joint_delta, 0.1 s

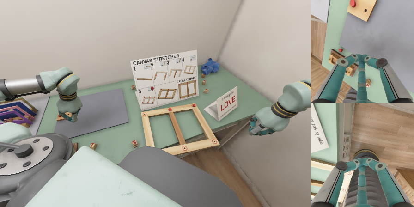R joints 95 45 -100 100 -118 98 -4, 509 -243 956, 1 0 -100, -88 -47 -1, 0, tips 0 -6 146, 4 3 147, -5 2 147. L joints 71 103 -85 126 -142 118 -4, 194 558 940, -25 25 -93, 95 22 -20, 0, tips 0 6 147, 6 -3 147, -5 -4 147. Torso joints 388. Base. Head 27 48. Camera 95 37 1421, 59 30 -75, 45 -89 0

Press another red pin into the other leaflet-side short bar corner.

R500500500500500500500548t500529478i465479464m537480462 L409532525550449525296504t500486492i485508490m516510489 B500500500
